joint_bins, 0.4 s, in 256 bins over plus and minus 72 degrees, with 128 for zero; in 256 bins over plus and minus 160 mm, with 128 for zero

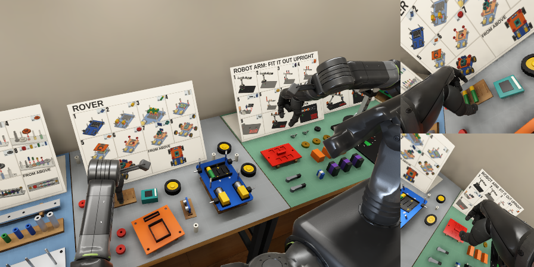R joints 131 42 -82 122 88 -100 85, 424 -129 243, 0 0 -100, 99 -11 0, 18, tips 15 24 124, 15 70 125, 7 43 74, -10 40 66, -21 39 59. L joints 74 68 -54 95 72 -67 16, 570 391 49, 0 0 -100, -99 15 0, 42, tips 15 -8 124, 15 -85 125, 6 -44 74, -10 -40 66, -21 -39 60. Torso joints 181. Base. Camera -50 439 758, 67 -37 -64, -48 -88 0

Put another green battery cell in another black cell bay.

128 128 128 128 128 128 128 49 128 128 128 128 128 128 128 128 128 128 128 128 128 128 128 125 128 127 127 128 131 126 111 128 128 128 128 128 128 128 128 128 128 128 128 128 128 128 128 128 128 128
